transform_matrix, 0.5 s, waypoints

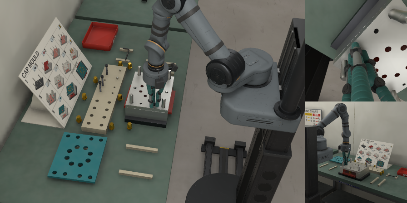R 416 -7 100, 0 0 -100, 99 -11 0, 13. Base. Camera 275 1214 1304, 9 -71 -70, -99 -16 4
matrix: 0.114 0.993 -0.005 0.416 0.993 -0.114 0.002 -0.007 0.002 -0.005 -1.000 0.100; gripper: 0.013
base: 0.000 0.000 0.000

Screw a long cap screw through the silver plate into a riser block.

matrix: 0.922 0.388 -0.005 0.416 0.387 -0.922 -0.007 -0.008 -0.007 0.004 -1.000 0.100; gripper: 0.011
